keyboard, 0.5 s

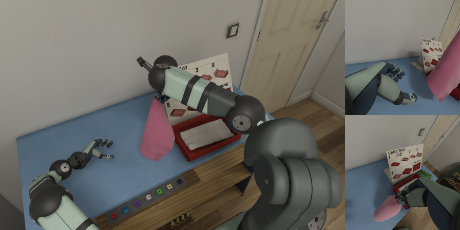R -53 543 634, -48 88 2, 61 31 73, 0, tips 9 39 104, 18 41 105, 4 59 105, -11 46 102. L -248 752 552, 83 50 24, 26 4 -96, 52, tips 12 -7 104, 17 -72 105, 3 -72 105, -11 -72 102. Base. Camera 911, 0 71 71, 100 0 0

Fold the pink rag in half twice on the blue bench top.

R> d6 r5 w1 k6 e16 j7
